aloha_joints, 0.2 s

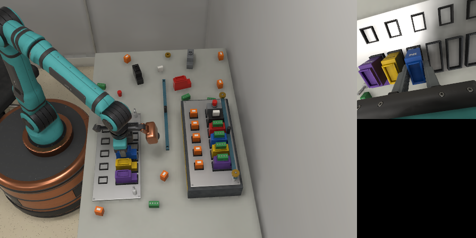R joints 47 2 105 0 73 -40, 474 -439 69, -1 0 -100, 11 99 0, 29. Camera 549 -1245 1338, 10 58 -81, 98 -17 0
[0.815, 0.031, 1.839, -0.002, 1.274, -0.705, 0.26]

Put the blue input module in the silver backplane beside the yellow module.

[0.815, 0.035, 1.851, -0.001, 1.257, -0.705, 0.18]
